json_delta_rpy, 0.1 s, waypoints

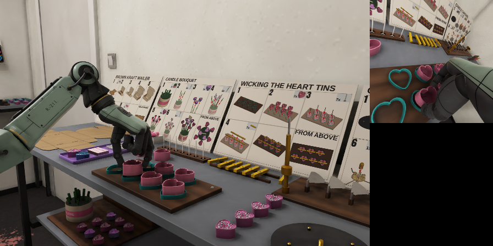R 461 -29 61, 0 -1 -100, 64 -77 0, 30, tips 18 22 149, 19 88 150, 8 54 76, -13 52 67. Base. Camera -26 -736 329, 68 71 -19, 72 -70 0

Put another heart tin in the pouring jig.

{"arm": {"position": {"x": 0.0, "y": -0.1, "z": -5.1}, "grip": 0.13, "thumb": {"thumb_x": 0.1, "thumb_y": 10.2, "thumb_z": -1.6}, "index": {"index_x": 1.4, "index_y": -9.5, "index_z": -1.1}, "middle": {"middle_x": 0.0, "middle_y": -1.7, "middle_z": 1.4}, "ring": {"ring_x": 0.0, "ring_y": 0.1, "ring_z": 0.0}}, "base": {"forward": -0.5, "left": 0.0, "turn_left": 0.0}}
